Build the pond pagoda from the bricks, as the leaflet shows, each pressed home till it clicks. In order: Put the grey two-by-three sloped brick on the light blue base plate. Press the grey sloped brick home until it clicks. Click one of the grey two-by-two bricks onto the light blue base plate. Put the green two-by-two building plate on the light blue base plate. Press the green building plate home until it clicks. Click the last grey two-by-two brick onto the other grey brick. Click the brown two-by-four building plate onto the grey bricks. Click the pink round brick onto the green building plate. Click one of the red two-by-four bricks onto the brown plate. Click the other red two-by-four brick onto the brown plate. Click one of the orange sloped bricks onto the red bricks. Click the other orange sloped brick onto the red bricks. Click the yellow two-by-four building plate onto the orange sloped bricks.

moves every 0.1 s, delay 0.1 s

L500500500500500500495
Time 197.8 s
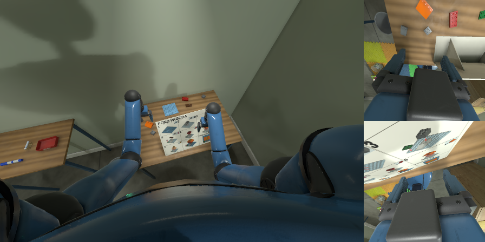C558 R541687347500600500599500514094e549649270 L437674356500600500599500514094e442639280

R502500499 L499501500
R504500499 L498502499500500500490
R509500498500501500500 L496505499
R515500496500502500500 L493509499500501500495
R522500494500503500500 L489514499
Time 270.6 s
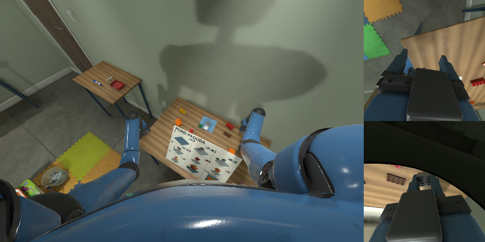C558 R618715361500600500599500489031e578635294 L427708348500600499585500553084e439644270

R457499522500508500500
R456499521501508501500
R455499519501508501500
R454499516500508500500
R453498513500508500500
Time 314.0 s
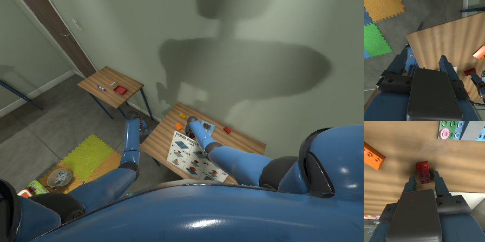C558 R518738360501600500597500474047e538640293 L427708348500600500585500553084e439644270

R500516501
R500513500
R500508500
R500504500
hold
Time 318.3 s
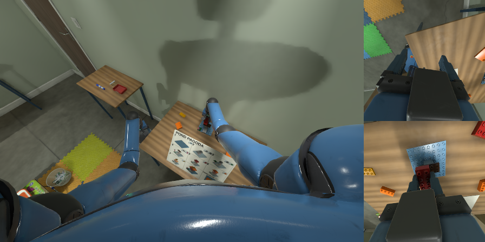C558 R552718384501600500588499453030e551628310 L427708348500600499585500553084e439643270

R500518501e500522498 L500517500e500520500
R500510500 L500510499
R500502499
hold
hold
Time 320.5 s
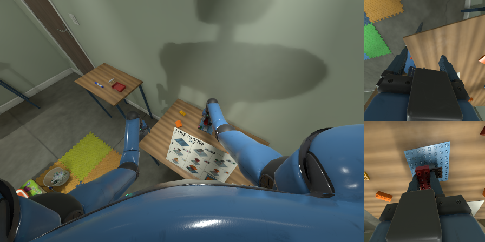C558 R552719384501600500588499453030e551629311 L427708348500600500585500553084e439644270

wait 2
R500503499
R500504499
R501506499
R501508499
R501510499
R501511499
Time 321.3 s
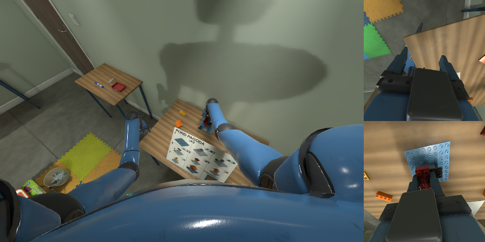C558 R552719385501600500588500453030e552628312 L427708349501600500585500553084e439644271

R501513499
R501514499
hold
hold
hold
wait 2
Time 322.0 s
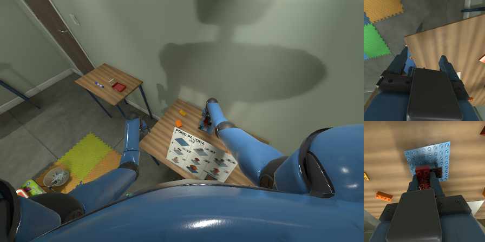C558 R552720386501600500588499453030e552627315 L427708349501600500585500553084e440644272

R501511499
R501509499
R501506499
R501503499
R501501499
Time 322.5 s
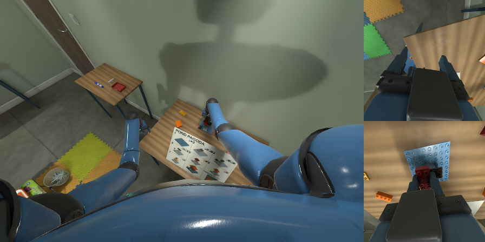C558 R552719385501600500588499453030e551628312 L427708349501600500585500553084e439644270

R501499499
hold
R501498500
hold
hold
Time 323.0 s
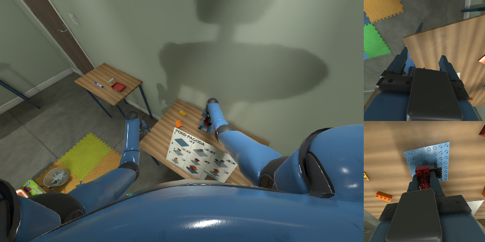C558 R552719384501600500588499453030e551629310 L427708348500600499585500553084e439644270

hold
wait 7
R500501500
hold
R500501500
hold
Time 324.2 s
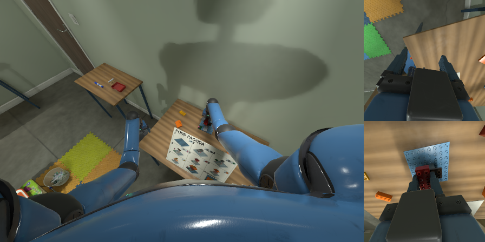C558 R552719384501600500588499453030e551629311 L427708348500600499585500553084e439644270

R500501499
R500502499
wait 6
R500501499
R500500499
R499499499
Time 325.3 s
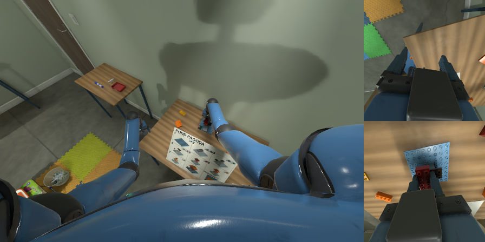C558 R552719384501600500588499453030e551629311 L427708348500600500585500553084e439644270

hold
hold
R500499500
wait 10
R500500500
hold
R500500500
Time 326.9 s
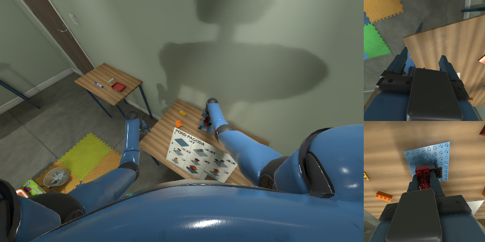C558 R552719384501600500588499453030e551629310 L427708348500600499585500553084e439644270

hold
R500501500
hold
R500501500
hold
hold
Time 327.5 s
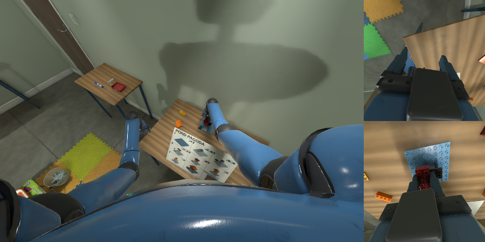C558 R552720384501600500588499453030e551628311 L427708348500600500585500553084e439644270

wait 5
R500503500
R501504500
R501505500
R500507500
R500509499
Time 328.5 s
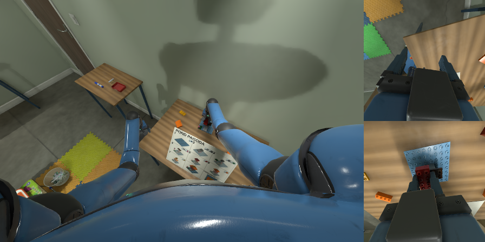C558 R552720385501600500588499453030e552627313 L427708349501600500585500553084e439644271

R500508499
R500509499
R500510499
L501501502
R501511499
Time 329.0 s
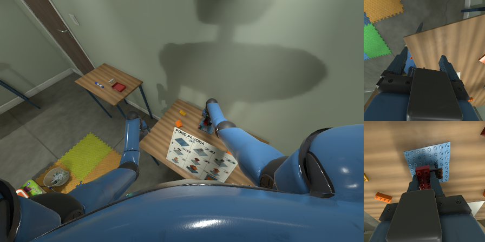C558 R552721386501600500588499453030e551626315 L427708349501600500585500553084e439644271

hold
hold
hold
R500508499
R500506499
R500504499
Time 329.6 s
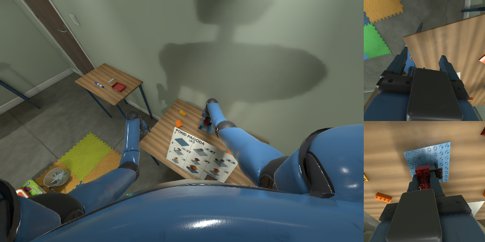C558 R552720385501600500588499453030e552626314 L427708349501600500585500553084e439644271

R500502499
R500501500
R500500500500500501515
R500500500500500500514
R500500499500500500500
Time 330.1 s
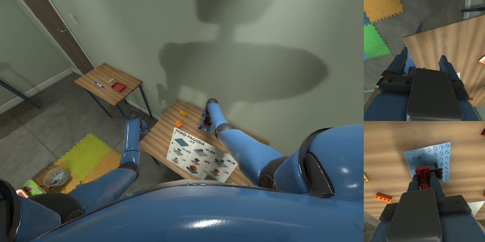C558 R552720384501600500588499453030e551628312 L427708348500600500585500553084e439644270

hold
hold
hold
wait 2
R500497500
R500494500
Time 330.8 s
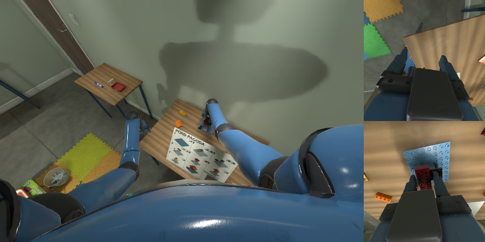C558 R552720384501600500588499453044e551628311 L427708348500600500585500553084e439644270

R500489500
R503485499
R512485497502503499500
R522489494503506498506
R531494492503508497500
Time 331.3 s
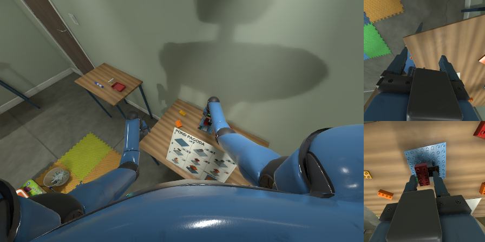C558 R554714384501600501587499451044e552632306 L427708348501600499585500553084e439644270

R537499491504510497512
R538502491504510497500
R538503491504510497518
R538505492504510497500
R538508493504510496524
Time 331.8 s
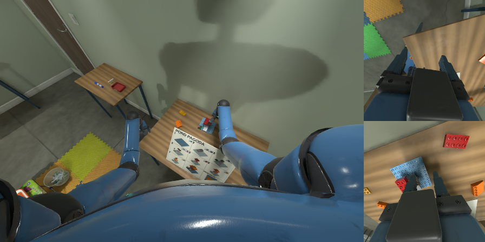C558 R573713379507599508577499436044e558638297 L427708348500600500585500553084e439644270

R537511494504510496500
R535513495503509497519
R532514496502508497500
R528513497502507497503
R521512497502505498500
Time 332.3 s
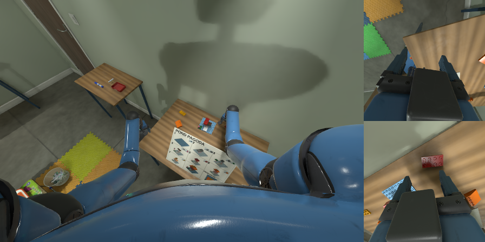C558 R593720376515598512565499424075e564638296 L427708348500600500585500553084e439644270

R515510498501503499500
R509508499
R504505499500501500500
R501503499
hold
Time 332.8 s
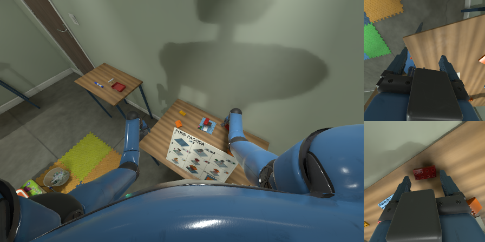C558 R600725375517598512560499420078e567636298 L427708348500600500585500553084e439644270

hold
R500499500
hold
hold
R501503500
R502507501
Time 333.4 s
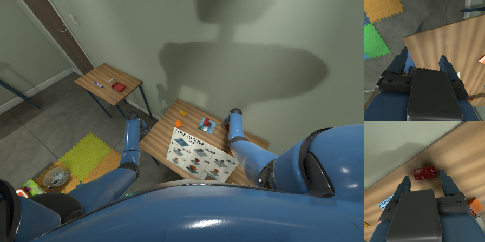C558 R600725375517598512560500420078e567636298 L427708348500600499585500553084e439644270

R503512501
R503516501
R502513501
R500508500e503495507
R500504499
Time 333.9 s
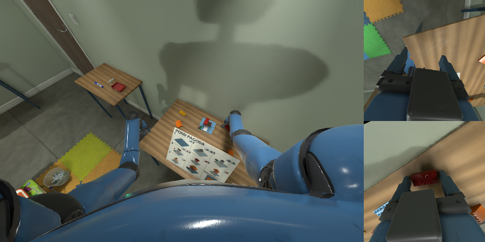C558 R602732376517598512560499420078e570631305 L427708348500600500585500553084e439644270

R500501500
hold
hold
R500500499500500500472
hold
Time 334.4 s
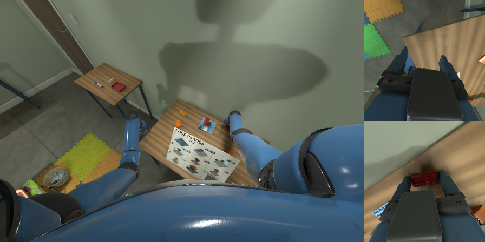C558 R602732376517598512560500420078e570630306 L427708348500600500585500553084e439644270

hold
hold
hold
hold
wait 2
R499497500
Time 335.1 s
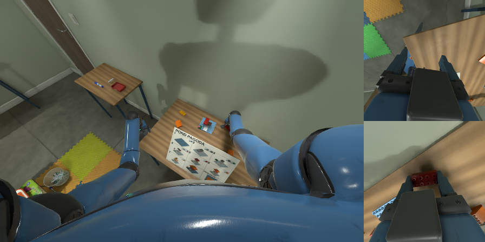C558 R602733376517598512560499420062e570630305 L427708348500600499585500553084e439644270

R498495499
R496491498500499500500
R494487497500497500500
R492485497500493500500
R490487499500488500500
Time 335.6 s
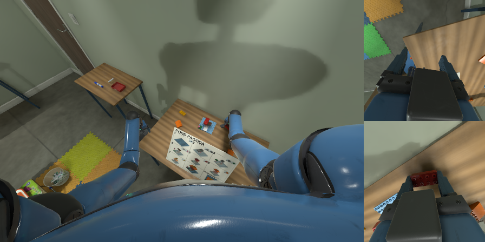C558 R600729375517598513562500421062e568635300 L427708348500600499585500553084e439644270

R490489501500484500500
R490491502500482500500
R490492502500482500500
R490492502500482500500
R490493501500481500500
